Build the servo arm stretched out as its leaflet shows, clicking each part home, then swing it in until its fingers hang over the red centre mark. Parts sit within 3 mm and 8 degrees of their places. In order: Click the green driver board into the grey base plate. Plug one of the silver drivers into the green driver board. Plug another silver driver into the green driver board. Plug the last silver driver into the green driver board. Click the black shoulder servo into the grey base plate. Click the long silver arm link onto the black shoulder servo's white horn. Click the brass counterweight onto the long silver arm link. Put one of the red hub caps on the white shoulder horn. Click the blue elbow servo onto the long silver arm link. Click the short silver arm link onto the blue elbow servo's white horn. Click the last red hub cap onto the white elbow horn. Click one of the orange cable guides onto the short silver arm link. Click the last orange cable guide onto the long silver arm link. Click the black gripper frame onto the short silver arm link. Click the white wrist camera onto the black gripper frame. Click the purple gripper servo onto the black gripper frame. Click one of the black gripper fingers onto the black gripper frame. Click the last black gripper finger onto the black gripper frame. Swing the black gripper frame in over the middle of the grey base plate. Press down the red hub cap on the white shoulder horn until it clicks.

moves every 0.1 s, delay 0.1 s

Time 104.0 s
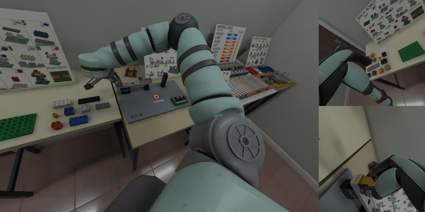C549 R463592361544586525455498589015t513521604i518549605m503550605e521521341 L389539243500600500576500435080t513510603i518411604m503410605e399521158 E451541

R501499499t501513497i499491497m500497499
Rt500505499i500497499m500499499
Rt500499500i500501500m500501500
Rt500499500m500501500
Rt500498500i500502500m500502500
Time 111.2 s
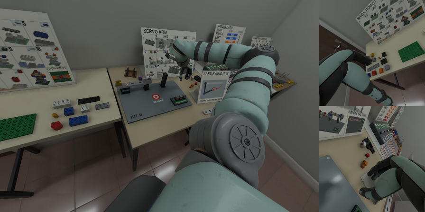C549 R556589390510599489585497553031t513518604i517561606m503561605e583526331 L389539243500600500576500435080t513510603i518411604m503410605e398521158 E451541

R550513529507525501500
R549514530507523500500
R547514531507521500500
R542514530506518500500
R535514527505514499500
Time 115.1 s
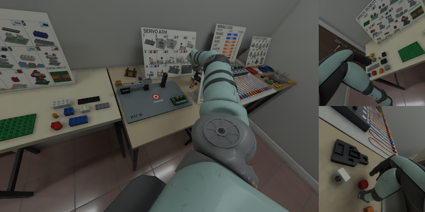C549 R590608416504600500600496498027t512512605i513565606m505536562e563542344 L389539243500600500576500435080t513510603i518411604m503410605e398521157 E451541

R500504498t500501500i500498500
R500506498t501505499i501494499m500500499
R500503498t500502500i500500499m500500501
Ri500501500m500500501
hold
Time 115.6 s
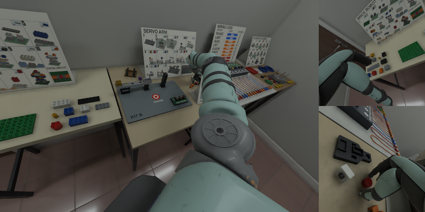C549 R590611416504600500600496498020t513516605i513560605m505536562e562544345 L389539243500600500576500435080t513510603i518411604m503410605e398521157 E451541

Rt500503500i500499501
Rt500506500i500495500
Rt500506500i500494500
Rt500506500i500494500
Rt500505500i500494500
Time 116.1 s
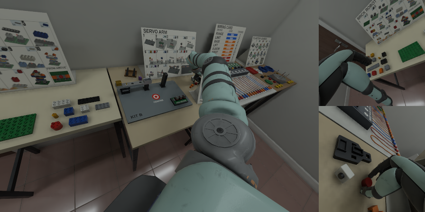C549 R590611416504600500600496498014t513521605i513558606m505536563e562544345 L389539243500600500576500435080t513510603i518411604m503410605e398521157 E451541

Rt500505500i500494500
Rt500505500i500494500
Rt500502499i500497499
Rt501506498i501493498m500500498
Rt501511496i502490496m500500497
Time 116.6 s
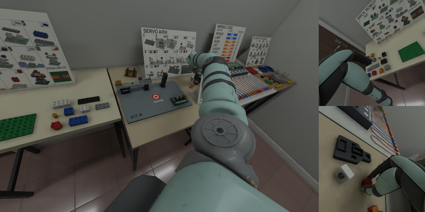C549 R590611416504600500600496498008t513524605i513553606m505536563e562544345 L389539243500600500576500435080t513510603i518411604m503410605e398521157 E451541

Rt501512496i502489496
Rm500500497
Rm500500497
R500496498
R500493498m500500497
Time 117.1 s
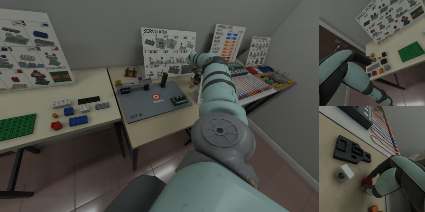C549 R590611416504600500600496498006t513526604i514552605m505537558e562544345 L389539243500600500576500435080t513510603i518411604m503410605e398521157 E451541

R500490499
R500488499
R500488498m500500498
R500489498
R500493498
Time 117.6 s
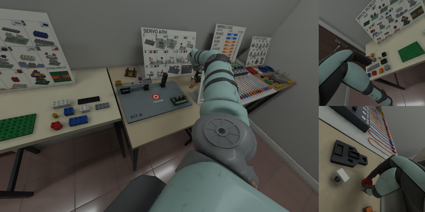C549 R590607416504600500600496498006t513526604i514552605m505537555e563542344 L389539243500600500576500435080t513510603i518411604m503410605e398521157 E451541

Rm500501498
hold
hold
R492487491500497500500
R483477482500493500500
R472475472500488500500
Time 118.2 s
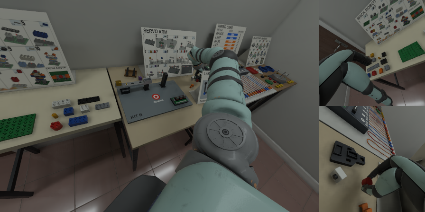C549 R588603413504600500600496501007t513526604i514552605m505538553e565537342 L389539243500600500576500435080t513510603i518411604m503410605e398521157 E451541

R461478465500485500500
R455482464500483500500
R452485466499482500500
R450487467499480500500
R450489468499479500500
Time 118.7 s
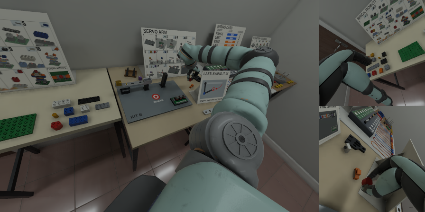C549 R565593396505600502594495532007t513526604i514552605m505538553e584527331 L389539243500600500576500435080t513510603i518411604m503410605e398521158 E451541

R449489470499478500500
R447490472499478500500
R446491474499478501500
R446492475499477501500
R445492477499477500500
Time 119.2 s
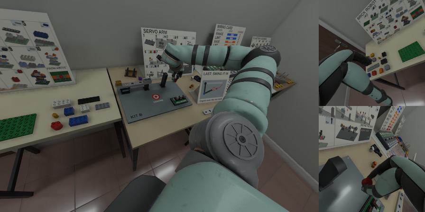C549 R536588381504600504573494568007t513526604i514552605m505538553e584526331 L389539243500600500576500435080t513510603i518411604m503410605e398521158 E451541

R444493479499477500500
R443494480499477500500
R443494482499478500500e465491515
R442495484500479501500e460491514
R442495486500480501500e459492512
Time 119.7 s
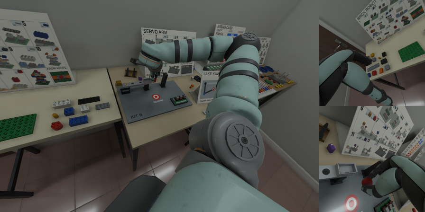C549 R505586370503600505538494592007t513526604i514552605m505538553e569523338 L389540243500600500576500435080t513510603i518411604m503410605e398521158 E451541

R442497488499482500500e456495511
R444499491500483501500
R452503494500486501500
R463507496500490501500
R479510498
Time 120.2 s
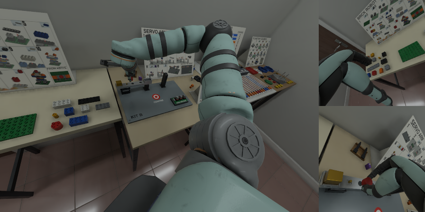C549 R476586365502600505508495599007t513526604i514552605m505538553e547521343 L389540243500600500576500435080t513510603i518411604m503410605e399521158 E451541

R492511499500498501500
R498507499t502510498
hold
hold
hold
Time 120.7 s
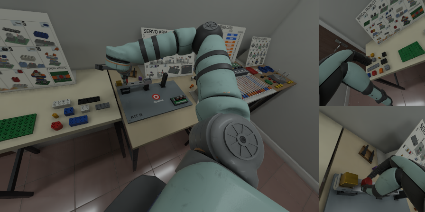C549 R472590364501600505505495600007t513525605i514551605m505538553e542523344 L389539243500600500576500435080t513510603i518411604m503410605e399521157 E451541

hold
hold
R502499500
hold
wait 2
R501500501498501499500
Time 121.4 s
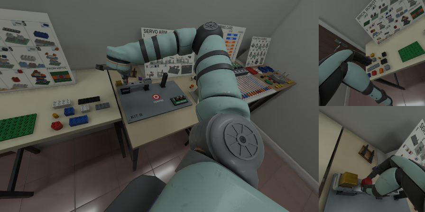C549 R472591365501600505505495600007t513525605i514551605m505538553e542523344 L389540243500600500576500435080t513510603i518411604m503410605e399521158 E451541

R502502502496502499500
R501502501
R501502500499500500500
R501501499t501511497i501490497
R501501499
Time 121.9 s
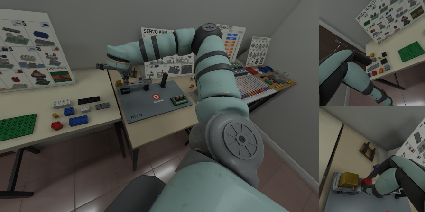C549 R473592365502600501507499600007t514525605i514551605m505538553e542524344 L389540243500600500576500435080t513510603i518411604m503410605e399521157 E451541

R501502499
R501502500
hold
hold
hold
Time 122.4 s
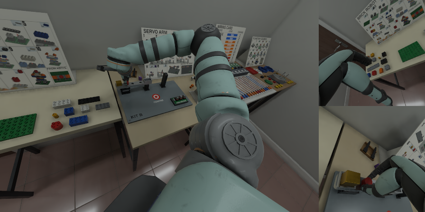C549 R473594365502600501507499600007t514525605i513552605m505538553e541524344 L389540243500600500576500435080t513510603i518411604m503410605e399521158 E451541

R500501499500500501500
R500503498500501502500
R501503498
R501502499500500501500
hold
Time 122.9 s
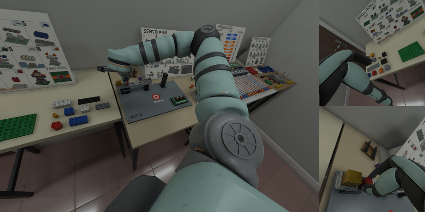C549 R472595365500600501508499600007t513526605i513552605m505538553e541525345 L389540243500600500576500435080t513510603i518411604m503410605e399521158 E451541

hold
R501500499
R501498499
R501496499
R501495499
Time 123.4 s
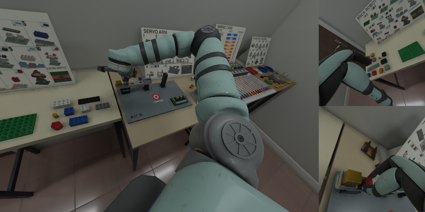C549 R472594365500600501508499600007t513526605i513552605m505538553e542525345 L389540243500600500576500435080t513510603i518411604m503410605e399521158 E451541

R500495499
hold
hold
Rt500508498i501492498
Rt500503499i500497499
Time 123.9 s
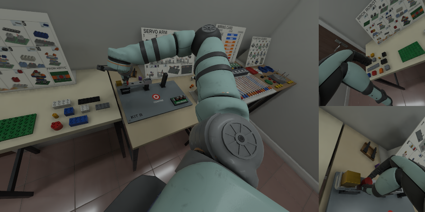C549 R472593365499600501508499600007t513526605i513552605m505538553e542525345 L389539243500600500576500435080t513510603i518411604m503410605e399521157 E451541

Rt500499500i500501500
Rt500498500i500501500
Rt500498500i500502500
Rt500497500i500502500
Rt500495500i500505500m500500501
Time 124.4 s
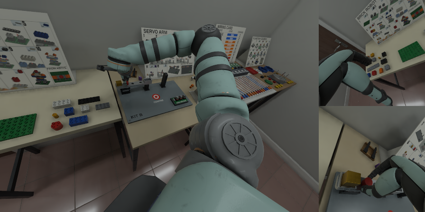C549 R472594365500600501508499600010t513523605i513555606m505538553e542525345 L389540243500600500576500435080t513510603i518411604m503410605e399521158 E451541

Rt500494500i500506500m500500502
Rm500498506
Rt500498500m500498506
Rm500499506
Rm500501504
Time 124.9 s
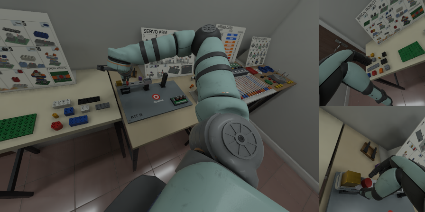C549 R472594365500600501508499600018t513518605i513561606m505536559e542525345 L389540243500600500576500435080t513510603i518411604m503410605e399521158 E451541

R502496500
R504486503
R508476507m500500501
R518471518
R529470530
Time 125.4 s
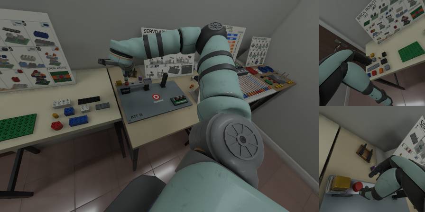C549 R475587368499600501507499600019t513517605i513561606m505537562e545522344 L389540243500600500576500435080t513510603i518411604m503410605e399521158 E451541

R534472536
R535475537
R534476538
R534476538
R535477537
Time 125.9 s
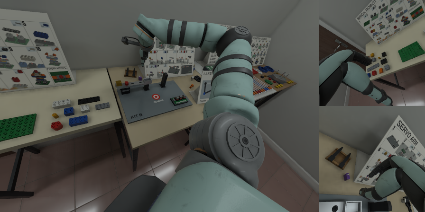C549 R493573389499600501507499600019t513517605i513561606m505536562e561521340 L389539243500600500576500435080t513510603i518411604m503410605e398521157 E451541

R535478537
R532480534
R528483529
R520487521
R513490513
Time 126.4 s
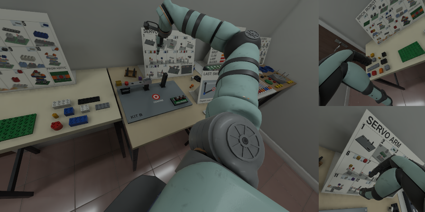C549 R509563408499600500507500600019t513517605i513561606m505536562e568521338 L389539243500600500576500435080t513510603i518411604m503410605e398521157 E451541

R506494506
hold
hold
R501498498
hold
B498494500
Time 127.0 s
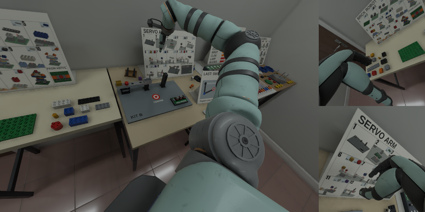C549 R512561411500600501508499600019t513517605i513561606m505536562e568521338 L389540243500600500576500435080t513510603i518411604m503410605e398521158 E451541

R500498499 B494484500
B489474500
B485464500
B481455500
B479448500
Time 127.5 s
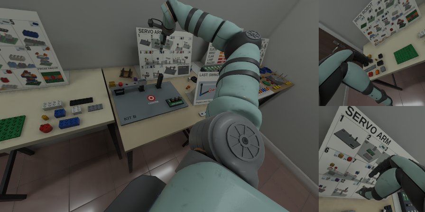C549 R512561411500600501508499600019t513517605i513561606m505536562e570521339 L389540243500600500576500435080t513510603i518411604m503410605e400521158 E451541

B477444500
B476442500
B477442500
B478444500
B479449500
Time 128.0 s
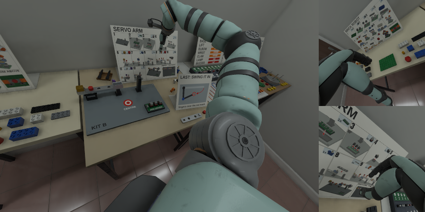C549 R512561411499600501508499600019t513517605i513561606m505536562e568521338 L389539243500600500576500435080t513510603i518411604m503410605e398521157 E451541

B482456500
B486465500
B489474499
B494485500
hold
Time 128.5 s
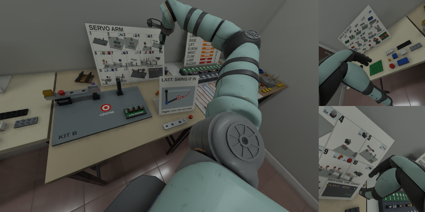C549 R511561410499600501508499600019t513517605i513561606m505536562e567521338 L388539243500600500576500435080t513510603i518411604m503410605e397521157 E451541

hold
hold
hold
hold
hold
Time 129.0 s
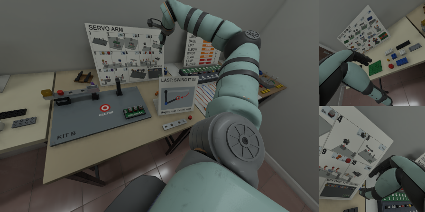C549 R512561411500600501508499600019t513517605i513561606m505536562e569521338 L389540243500600500576500435080t513510603i518411604m503410605e399521158 E451541

hold
hold
R508502498498508502500t500499500i500501500
R518507499496517505500t500494500i500506500
R526511499495524507500t500489500i500511500
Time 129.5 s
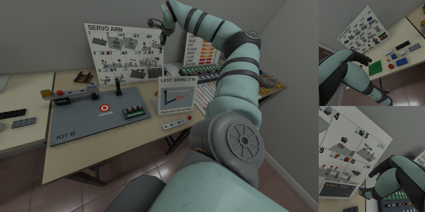C549 R513562411498600500513500599019t513517605i513561606m505536562e569522338 L389540243500600500576500435080t513510603i518411604m503410605e399521158 E451541

R530513499495529508500
R530512499495530509500
R529511498496531508500
R529510497497531507500
R528509496497531507500
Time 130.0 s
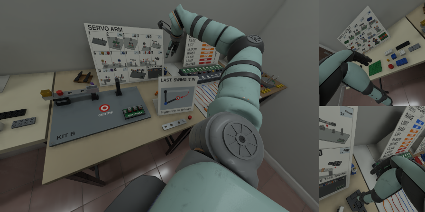C549 R528569411481598496560515578035t513507605i513572606m505536562e572523337 L389539243500600500576500435080t513510603i518411604m503410605e398521157 E451541

R527507496498532507500
R526507496500532506500
R525506497501531505500
R525505496501531504500
R524503496502532504500
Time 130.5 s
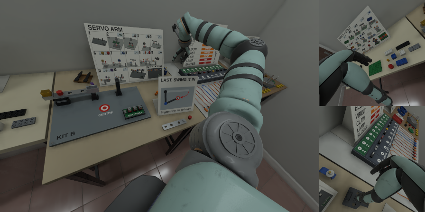C549 R542574410469595510592527530035t513507605i513572606m505536562e575525336 L389539243500600500576500435080t513510603i518411604m503410605e398521158 E451541

R523502496502532504500
R522501496503532503500
R521500496504532502500
R520499496505531502500
R519499496506531502500
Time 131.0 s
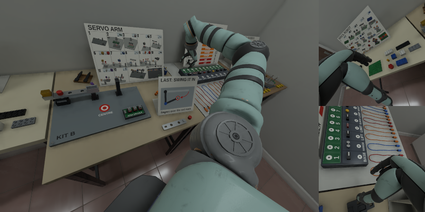C549 R555576410476591533590534472035t513507605i513572606m505536562e577526335 L389539243500600500576500435080t513510603i518411604m503410605e398521158 E451541

R517498495506532501500
R516497496506532501500
R515497496507531501500
R513496496508531501500
R511495497509531500500
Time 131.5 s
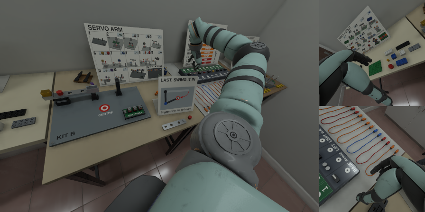C549 R566576409499586552558542430035t513507605i513572606m505536562e578526335 L389539243500600500576500435080t513510603i518411604m503410605e398521158 E451541

R510495497509531500500
R508495498510531501500
R506494498510530501500
R503494499510530501500
R501495500511530501500e492498504
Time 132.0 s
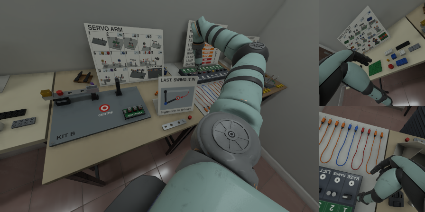C549 R572574409531576557510557419035t513507605i513572606m505536562e578526335 L389539243500600500576500435080t513510603i518411604m503410605e398521158 E451541

R498495501512530501500
R495495502513530502500
R493497503513530503500
R491497504513529504500
R489498506513529506500
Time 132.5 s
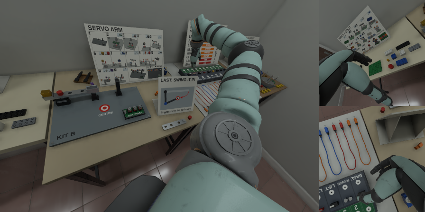C549 R571572410560566546465573442035t513507605i513572606m505536562e574526337 L389540243500600500576500435080t513510603i518411604m503410605e398521158 E451541

R489500507513529507500
R489501509513529508500
R489501511512528509500
R489502512512528510500
R488503512512528511500
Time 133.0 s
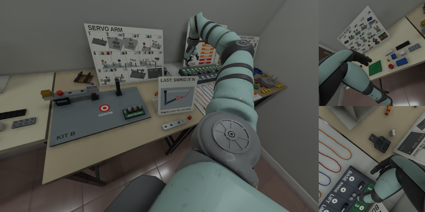C549 R565573415571567524434574489035t513507605i513572606m505536562e569528340 L389540243500600500576500435080t513510603i518411604m503410605e398521158 E451541

R486504513512527513500
R484504514512526514500
R482504515511526515500
R479505515511525517500
R476504514510524519500
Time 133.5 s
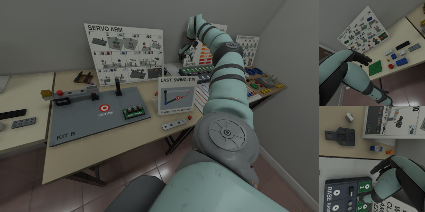C549 R556577422559581503426553541035t513507605i513572606m505536562e564532342 L389540243500600500576500435080t513510603i518411604m503410605e398521157 E451541

R474503514510523520500
R471502514509523522500e498503501 Le499501503
R468500512508522524500
R465498511508520525500
R466500510507517524500
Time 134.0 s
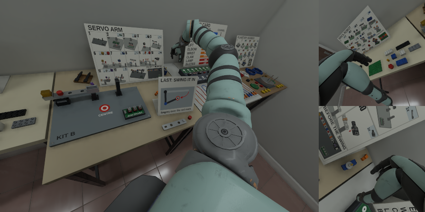C549 R539580430523597498440516579036t513506605i513572606m505537562e563534343 L389540243500600500576500435080t513510603i518411604m503410605e398521157 E451541

R478516506505511516500
R491533501503504507500
R497532499501501502500
R500523498
R500511498
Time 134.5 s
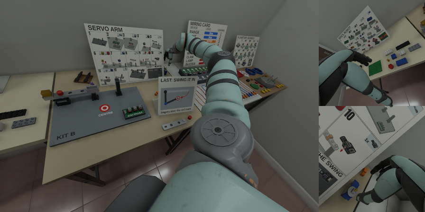C549 R528591434499600502454497589036t513506605i513572606m505537562e564539344 L389540243500600500576500435080t513510603i518411604m503410605e398521157 E451541

hold
R500498498
hold
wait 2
R500497498
hold
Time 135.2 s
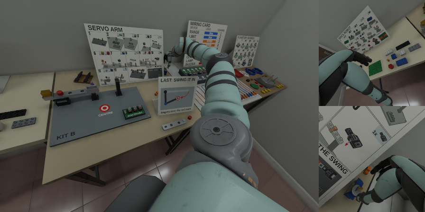C549 R528595434499600502454497589036t513506605i513572606m505537562e564541344 L389540243500600500576500435080t513510603i518411604m503410605e398521157 E451541

hold
hold
R501504498500499500500t500494500i500506500
R501510498
R501515498t500495500
R500518498
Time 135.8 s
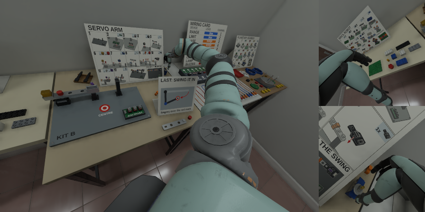C549 R528597433499600502453497588042t513502605i513577606m505537562e564542344 L389540243500600500576500435080t513510603i518411604m503410605e398521158 E451541

R500519499
R500517499
R500513498
R500508498
R501503498
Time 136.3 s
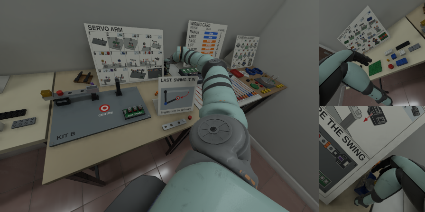C549 R528608433499600502453497588045t513500605i513578606m505537562e563547345 L389540243500600500576500435080t513510603i518411604m503410605e398521157 E451541

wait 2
Rt500501500i500499500
Rt500504500i500497500
Ri500497500
Rt500503500i500497500
Rt500503500i500497500
Rt500503500i500497500
Rt500503500i500497500
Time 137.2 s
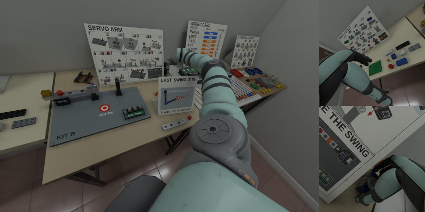C549 R528609433499600502453497588037t513505605i513573606m505537562e563548345 L389540243500600500576500435080t513510603i518411604m503410605e398521157 E451541

Rt500503500i500497500
Rt500503500i500496500
Rt500503500i500496500
Rt500503500i500496500
Rt500499500i500500499
Rt500504500i500496500m500500499
Rt501510499i501491499m500500497
Rt501514499i501487499
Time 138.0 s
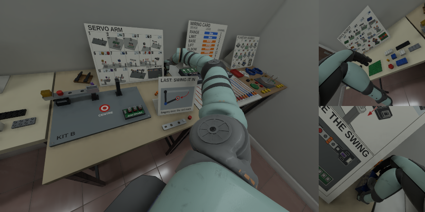C549 R528609433499600502453497588032t512508605i513568605m505537562e563548345 L389540243500600500576500435080t513510603i518411604m503410605e398521157 E451541

Rm500500497
Rt501515498i501487498m500500497
R500495499i501487498
R500492499m500500497
R500490498
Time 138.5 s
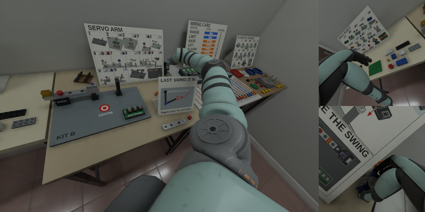C549 R528609433499600502453497588026t513512604i513564605m505537557e563548345 L389540243500600500576500435080t513510603i518411604m503410605e398521157 E451541

R500488498
R500487498t500513498m500500498
R500489498
hold
Rm500501498
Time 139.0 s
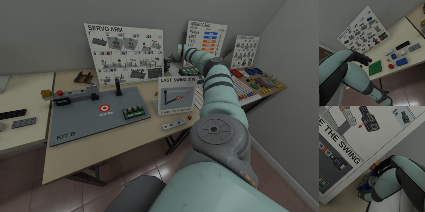C549 R528604433499600502453497588025t513513604i513564605m505537554e564545344 L389540243500600500576500435080t513510603i518411604m503410605e398521158 E451541

hold
hold
R510491490
R520484480
R529477472
R535474467
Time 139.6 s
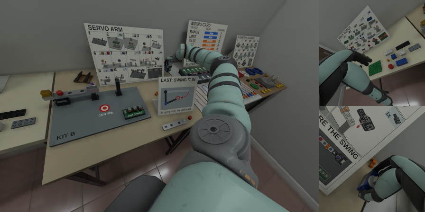C549 R532601429499600503453497588025t513513604i513564605m505538552e571540341 L389540243500600500576500435080t513510603i518411604m503410605e398521157 E451541

R534475468
R530478472
R522483479
R514489486
R508493492
